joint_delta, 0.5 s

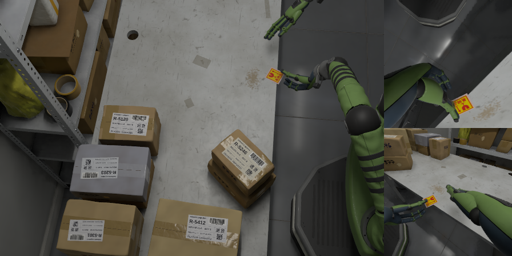R joints 109 53 99 99 -42 72 -20, 400 -576 97, -26 33 -91, 94 29 -17, 31, tips 62 122 84, 27 162 112, 4 173 119. L joints -63 73 12 78 112 -47 97, 434 -426 3, 88 -32 -34, 32 -12 94, 56, tips 15 -5 146, 23 -76 144, 6 -76 144. Torso joints 304. Camera 604 570 1736, 10 -39 -92, -99 -12 -6

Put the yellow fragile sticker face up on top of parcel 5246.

R500500500500500500500499t500500500i500500500m500500500 L500497499504499501501501t500500499i500500500m500500500
